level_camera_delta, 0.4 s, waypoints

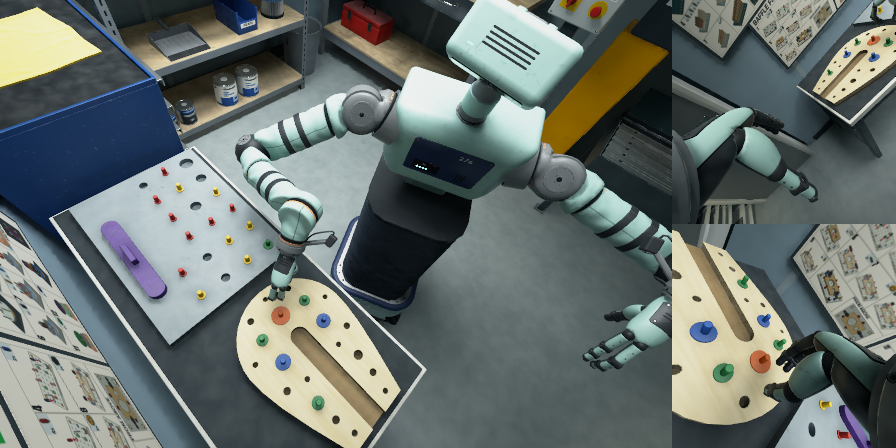R -31 695 257, -1 100 -1, -39 -1 -92, 29, tips 13 18 105, 18 60 106, 3 60 106. L 511 471 113, 0 100 0, 71 0 70, 81, tips 13 10 103, 18 -89 104, 3 -90 105. Base. Camera 794, 11 84 54, 99 -13 0

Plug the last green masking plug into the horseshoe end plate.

R448507635501515499501t500500500i500500500m500499500 L500500500500500500500 B500500500
